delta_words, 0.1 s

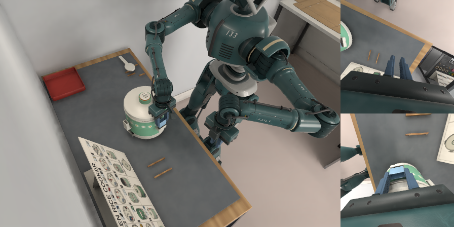R 5 889 639, 0 100 0, -75 0 -66, 39. L 207 788 474, 0 100 0, 66 0 -75, 15. Base. Camera 1046, 4 79 61, 100 -5 0

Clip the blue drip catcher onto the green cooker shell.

R down 2 away 1 tipaway 1 tipleft 3 close 10 L right 0 B500500500
